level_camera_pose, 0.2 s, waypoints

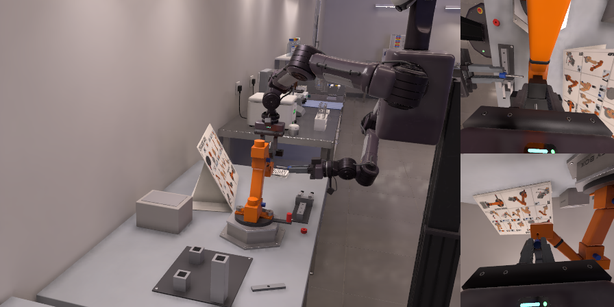R 262 535 1583, -95 14 28, -28 0 -96, 15. L 168 476 1614, 1 100 5, -96 0 28, 35. Base. Camera 1525, 1 29 96, 100 -4 0
R566634646405514528472500404015 L542619653501600505404500528035 B500500500

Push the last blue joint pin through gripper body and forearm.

R566634646405514528472500404000 L542620654501600506404500528000
